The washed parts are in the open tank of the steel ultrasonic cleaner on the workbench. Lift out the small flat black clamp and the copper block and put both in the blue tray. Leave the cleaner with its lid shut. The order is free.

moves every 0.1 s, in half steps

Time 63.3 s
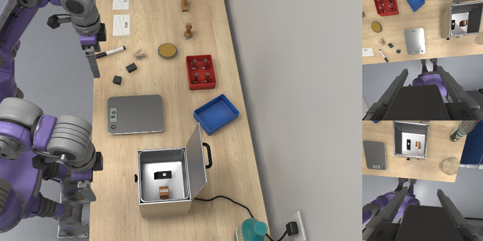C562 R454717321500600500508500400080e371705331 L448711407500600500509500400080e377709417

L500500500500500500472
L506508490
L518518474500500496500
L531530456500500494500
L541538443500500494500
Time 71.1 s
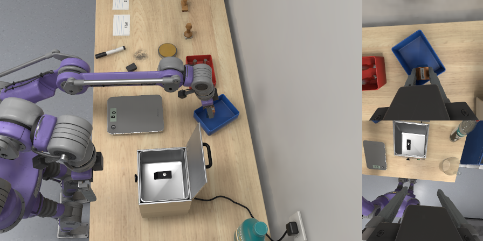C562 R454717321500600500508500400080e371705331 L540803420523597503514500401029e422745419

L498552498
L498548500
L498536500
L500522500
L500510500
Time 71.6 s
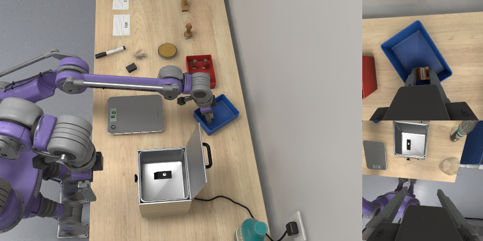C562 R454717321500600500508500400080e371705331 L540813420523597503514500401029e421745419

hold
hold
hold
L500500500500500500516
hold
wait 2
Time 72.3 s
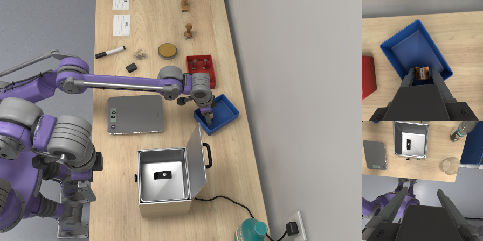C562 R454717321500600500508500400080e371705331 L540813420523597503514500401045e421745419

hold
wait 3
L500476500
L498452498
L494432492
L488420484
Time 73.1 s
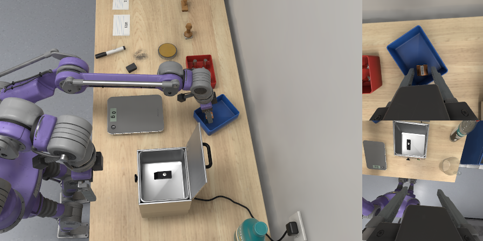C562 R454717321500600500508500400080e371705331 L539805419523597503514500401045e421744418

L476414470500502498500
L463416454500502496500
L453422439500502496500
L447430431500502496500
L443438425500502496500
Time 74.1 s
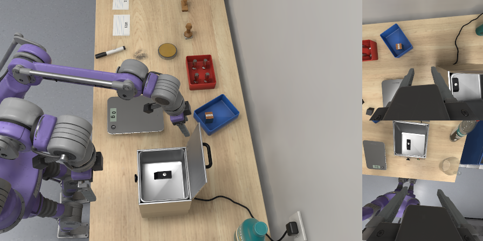C562 R454717321500600500508500400080e371705331 L513769385529596503511500401045e396719409

L445460411500502498500
L447466411500502496500
L453476413500502496500
L459488419500502498500
L467504432
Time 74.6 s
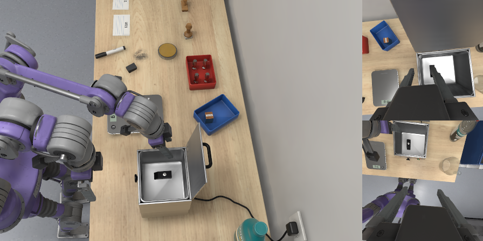C562 R454717321500600500508500400080e371705331 L500762362531595503509500400045e388715405

L473520446500502498500
L480538464
L488552478
L496560490
L500558498
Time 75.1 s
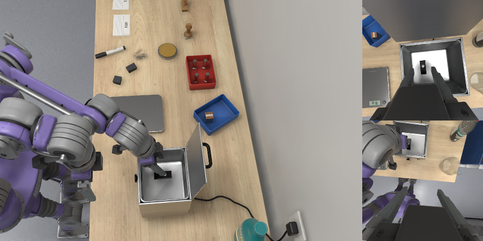C562 R454717321500600500508500400080e371705331 L496772353533594503508500400045e386714404

L500548500
L498534500
L500518500
hold
L500500500
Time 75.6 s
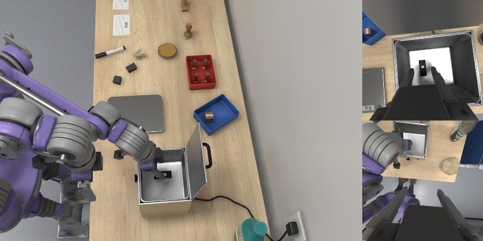C562 R454717321500600500508500400080e371705331 L496780353532595503508500400045e386714404

hold
L500502500
L500520500
L500540500500498500500
L500550500
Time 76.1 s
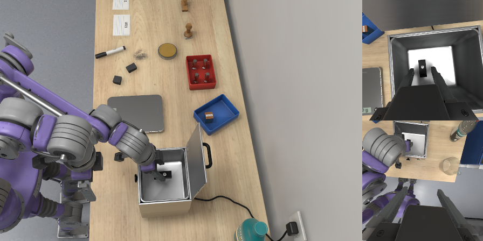C562 R454717321500600500508500400080e371705331 L496784353532595503509500400045e386714404

L500550502
L500542502
L500530500
hold
L500504500
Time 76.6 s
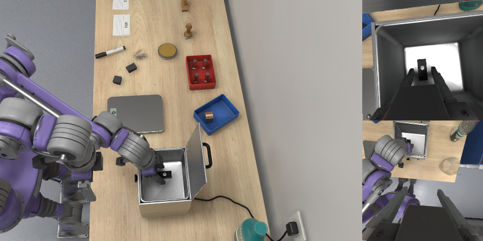C562 R454717321500600500508500400080e371705331 L496794353532595503509500400045e387715403

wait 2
L500500500500500500460
L500500500500500500460
L500500500500500500460
L500500500500500500461
hold
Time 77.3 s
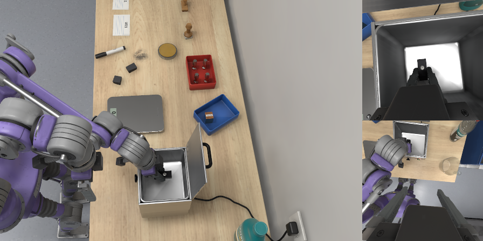C562 R454717321500600500508500400080e371705331 L496794353532595503509500400023e388715403

hold
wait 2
L500478500
L500454500
L502432502
L504420508
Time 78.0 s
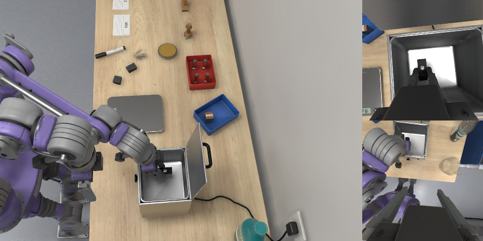C562 R454717321500600500508500400080e371705331 L496785353532595503509500400023e387714404

L508414516500500498500
L514416526500500496500
L518430538
L519448550500502496500
L523468562502502496500
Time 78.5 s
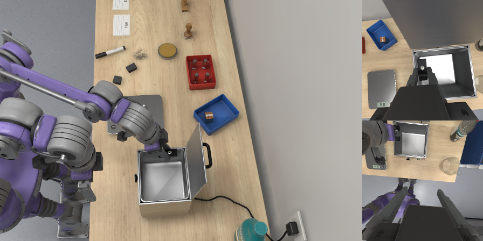C562 R454717321500600500508500400080e371705331 L500765363534594503508500400023e386714406

L527486574502502496500
L539502585
L549516591502502496500
L555526589502504494500
L559530585500504494500
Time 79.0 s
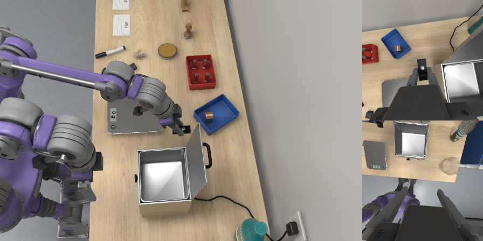C562 R454717321500600500508500400080e371705331 L512768385538593503505501400023e388714411

L563532583500504496500
L565536581500504496500
L567538579
L569538575500504498500
L569540573500504498500
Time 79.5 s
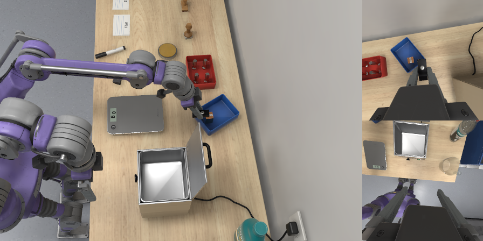C562 R454717321500600500508500400080e371705331 L530778407540592501502500400023e400721415

L569542573500504496500
L567544569
L565546565500502498500
L557548557502504500500
L549546549
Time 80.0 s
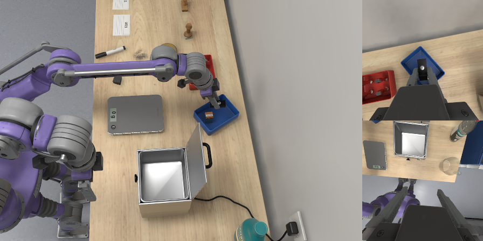C562 R454717321500600500508500400080e371705331 L546790424541591500499501400023e416737420

L538544534500502502500
L528542524
L516536512500500502500
L506528504
L500516500
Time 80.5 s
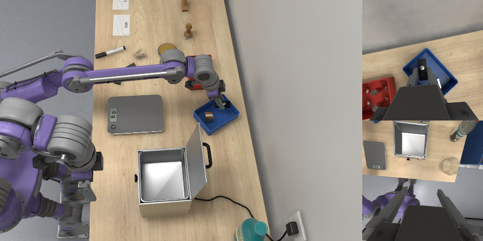C562 R454717321500600500508500400080e371705331 L552800428539592500498501400023e424750423

hold
hold
hold
L498522500
L496546500
L496554500
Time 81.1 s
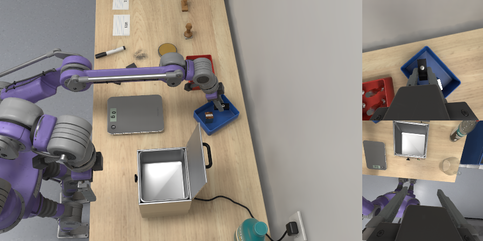C562 R454717321500600500508500400080e371705331 L551805428539592500498501400023e423747423

L498548500
L500538500
L500526500
L500512500
hold
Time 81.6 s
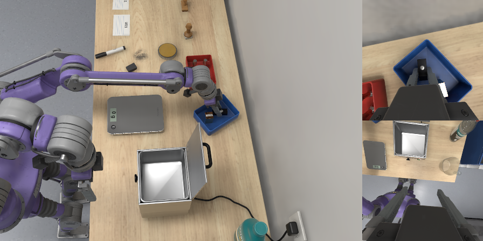C562 R454717321500600500508500400080e371705331 L551814428539592500498501400023e423747423

hold
L500500500500500500517
hold
hold
hold
hold
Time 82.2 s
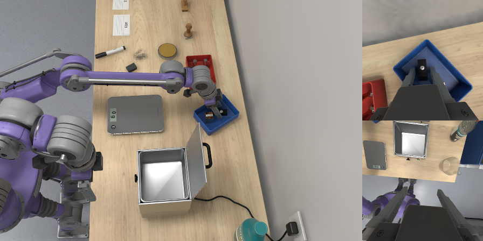C562 R454717321500600500508500400080e371705331 L551814428539592500498501400040e423748423

hold
L500478500
L498452500
L496430494498500500500
L494418484494500498500
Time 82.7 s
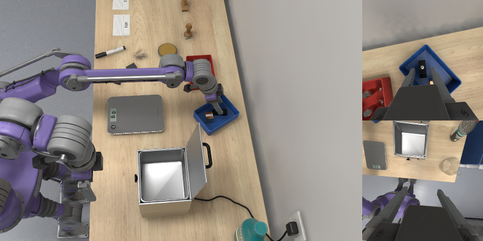C562 R454717321500600500508500400080e371705331 L550803427539592499498500400040e422747423

L488410468488500498500
L483406454482502496500
L477406442478502496500
L475408434476502496500
L473414428474502496500
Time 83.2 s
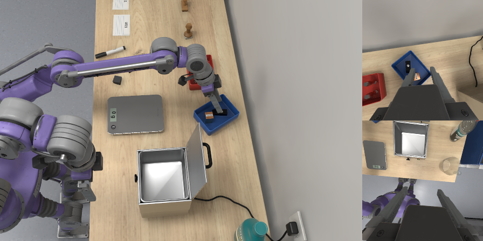C562 R454717321500600500508500400080e371705331 L545778413542589482497482402040e418740421

L471418424472502496500
L471418422470502498500
L471418420470502498500
L471422418470502498500
L471424420470502498500
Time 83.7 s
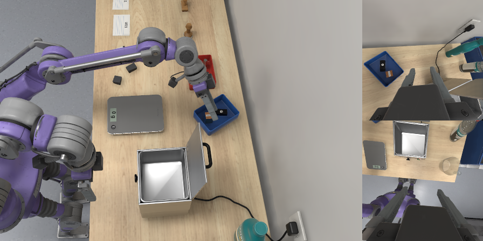C562 R454717321500600500508500400080e371705331 L538759394544581461495459409040e411732419

L473428426470502498500
L475434432474502498500
L479444442478502500500
L485454452482502500500
L488464462484502500500
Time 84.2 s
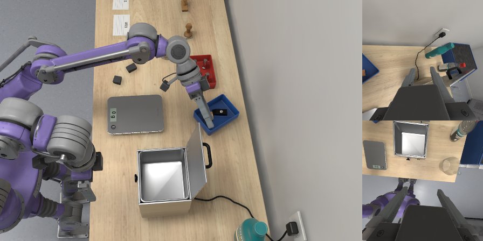C562 R454717321500600500508500400080e371705331 L532743377544571444494441420040e408728417

L490472472488502500500
L494484486
L498496496498500500500
hold
hold
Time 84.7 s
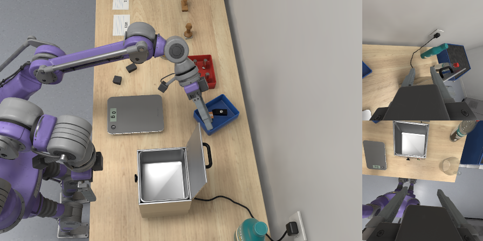C562 R454717321500600500508500400080e371705331 L531739373544567440493436423040e407727416

L482496498
L458492495502500500500
L434486495506500504500
L420486495512500510500
L412492491516502512500
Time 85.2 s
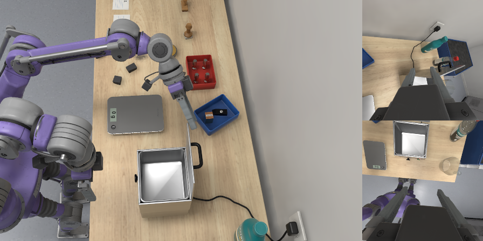C562 R454717321500600500508500400080e371705331 L516737372541572444496441420040e394717416

L408502489516502512500
L406516491516502514500
L408530493518500514500
L414544495520502514500
L422556495518502514500
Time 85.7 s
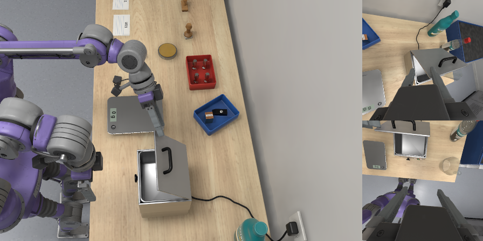C562 R454717321500600500508500400080e371705331 L493744370531585456501454411040e375708417

L434566495518502514500
L446572495518500514500
L460572495516500514500
L472566498514502512500
L482554500512502510500
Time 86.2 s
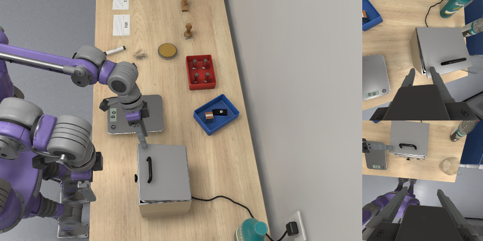C562 R454717321500600500508500400080e371705331 L481761369521592468505466406040e368706417

L488544500510500508500
L494530500508500506500
L498520498
L500512500502500502500
L500506500
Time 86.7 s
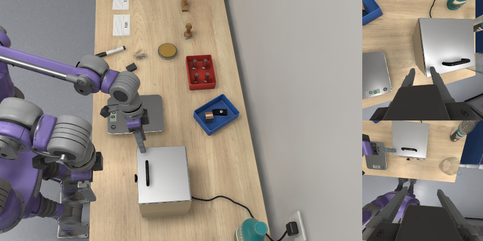C562 R454717321500600500508500400080e371705331 L480769369517595473506472404040e370707417

L500504500
L500504500
L500504500
L500504500
hold
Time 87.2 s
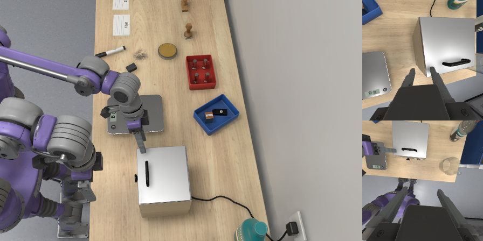C562 R454717321500600500508500400080e371705331 L480770369517595473506472404040e370707417

hold
hold
L500504500
L500506500
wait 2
L500484500
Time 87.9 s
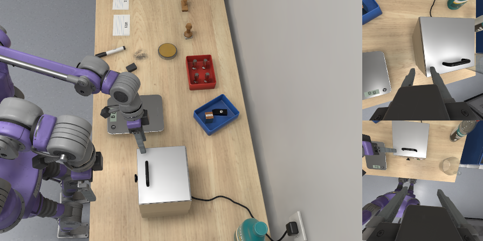C562 R454717321500600500508500400080e371705331 L480769369517595473506471404040e370707417

L498460500
L488440504
L476434510
L464430516
L454432517
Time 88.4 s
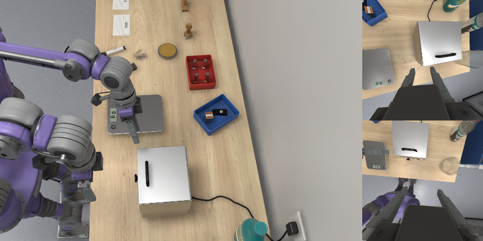C562 R454717321500600500508500400080e371705331 L474753371517595473506472404040e366706418

L452438515
L458448511
L466460508
L474472506
L486486502
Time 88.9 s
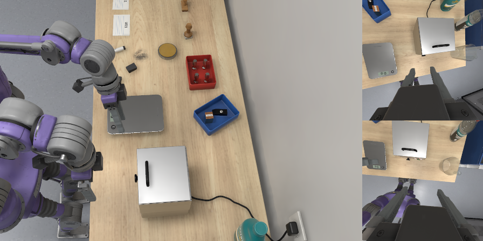C562 R454717321500600500508500400080e371705331 L464742374517595473506472404040e359704420

L496496500
L500500500
hold
hold
hold
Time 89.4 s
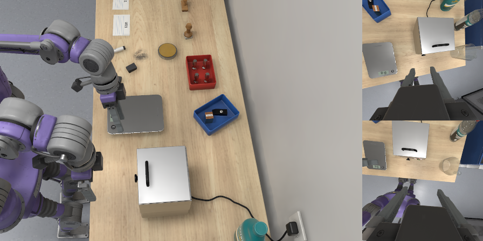C562 R454717321500600500508500400080e371705331 L464742374517595473506472404040e358704420

hold
hold
hold
hold
hold
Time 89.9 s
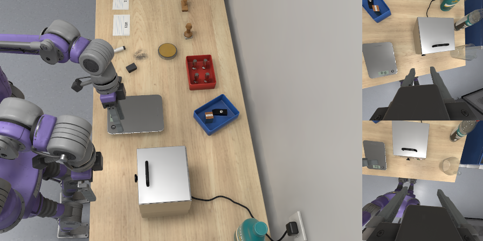C562 R454717321500600500508500400080e371705331 L464742374517595473506472404040e358704420

done
